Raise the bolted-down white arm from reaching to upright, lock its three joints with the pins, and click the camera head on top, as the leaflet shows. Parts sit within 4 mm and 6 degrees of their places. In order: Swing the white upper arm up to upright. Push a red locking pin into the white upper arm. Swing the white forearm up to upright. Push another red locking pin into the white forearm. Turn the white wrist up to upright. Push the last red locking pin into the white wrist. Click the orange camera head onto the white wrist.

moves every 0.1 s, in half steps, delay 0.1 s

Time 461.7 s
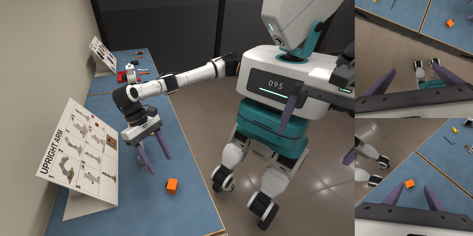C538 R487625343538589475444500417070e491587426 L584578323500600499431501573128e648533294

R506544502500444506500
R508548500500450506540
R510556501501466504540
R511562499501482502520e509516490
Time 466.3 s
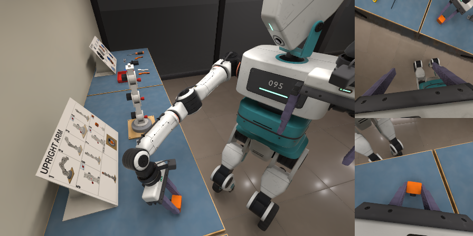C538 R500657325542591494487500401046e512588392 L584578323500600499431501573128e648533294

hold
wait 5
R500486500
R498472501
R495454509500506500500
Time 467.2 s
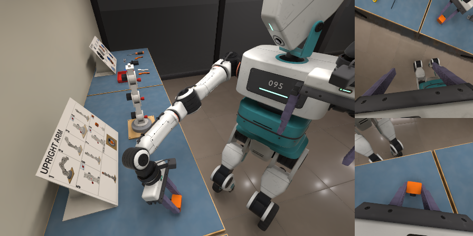C538 R500654325541591494487500401045e511587393 L584578323500600499431501573128e648533294

R492442521501516498500
R486438534499528498500e435508588
R485438546499538498500
R482440557501546498500
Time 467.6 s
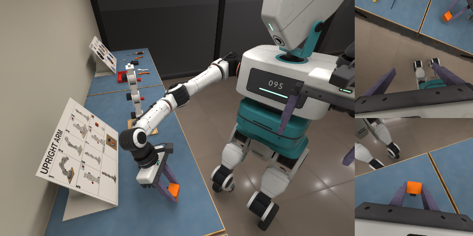C538 R497641332539591485467499406045e498589411 L584578323500600499431501573128e648533294

R475440564501552498500
R472436569501556498500
R473434571501558496500
R473432571501558496500
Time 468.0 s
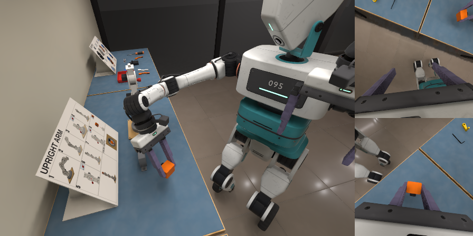C538 R490627347529591470430499428045e489590436 L584578323500600499431501573128e648533294

R471432571501556498500
R469432572501556498500
R466430574501558498500
R466430574501558498500
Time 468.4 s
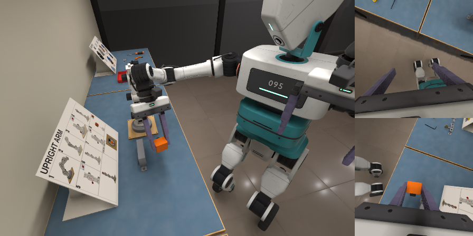C538 R484613361516591461408499460045e488587451 L584578323500600499431501573128e648533294

R468432574501558498500
R469432572501558498500e509460563
R469432572500558500500e511462555
R468434574500558500500
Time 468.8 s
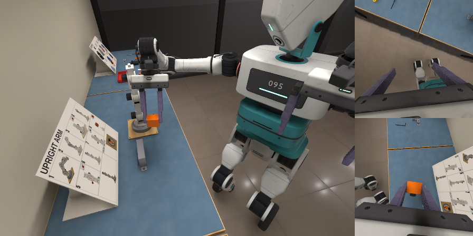C538 R476596380495590458401499511045e490578470 L584578323500600499431501573128e648533294

R470436575501558498500
R470436575502558499500
R470434577502558501500e512462524
R469434579500558500500e515452529
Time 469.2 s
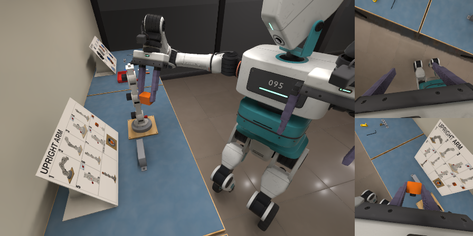C538 R469582397477591465415499553045e492570477 L584578323500600499431501573128e648533294

R469434579500558500500e514450523
R473440571500552500500e513456518
R477450558500542500500e517452520
R479456550502538501500e523446523
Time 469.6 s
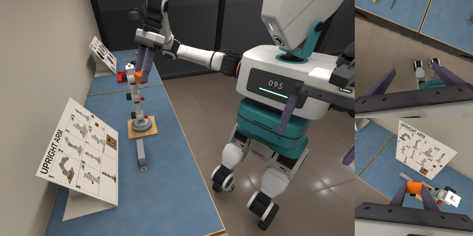C538 R463570411466591474440500580045e495563481 L584578323500600499431501573128e648533294

R479456552502536501500e525446522
R475456557500536500500e529448523
R469458566500536500500e532454526
R456466573499528502500e525470522
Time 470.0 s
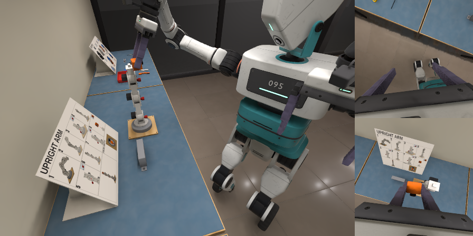C538 R457559426461591487468500595045e502548487 L584578323500600499431501573128e648533294

R448478572499516502500e517490520
R454500560502508501500e508506515
R465514542e502518513
R479520523e502520513
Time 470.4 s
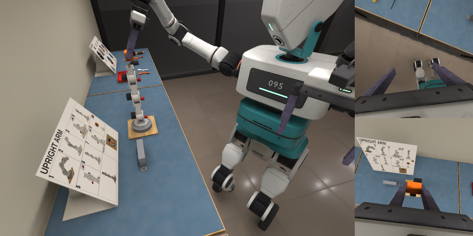C538 R448557438460591490475500597045e504548490 L584578323500600499431501573128e648533294

R493518509
R500510500
R501504498
hold
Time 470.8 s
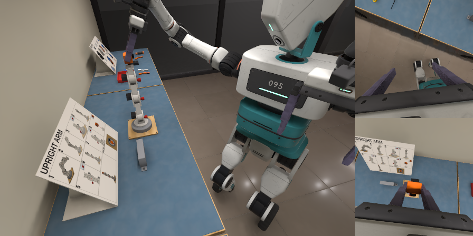C538 R446561440459591490475499597045e504551492 L584578323500600499431501573128e648533294

hold
R499502498
R499506496
R499510496
R499512498
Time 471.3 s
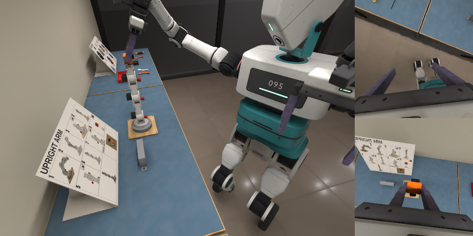C538 R446562439459591490475499597045e504551492 L584578323500600499431501573128e648533294

R500514500
R500516500
R500518500
R500522500
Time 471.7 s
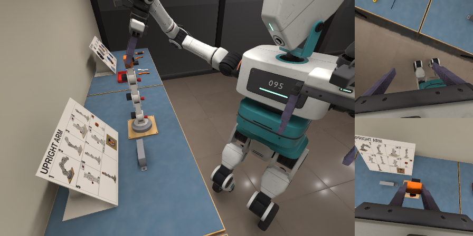C538 R446564439459591490475499597045e504553493 L584578323500600499431501573128e648533294

R500524500
R500524500
R500520500
hold
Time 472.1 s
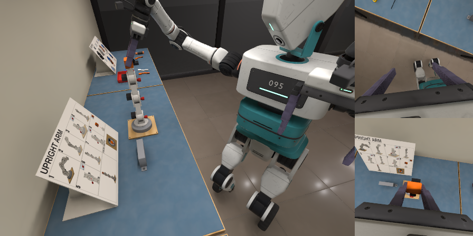C538 R446566439458590490475499597045e504555493 L584578323500600499431501573128e648533294

hold
R498512499
R499506498
R501500498
R500496500
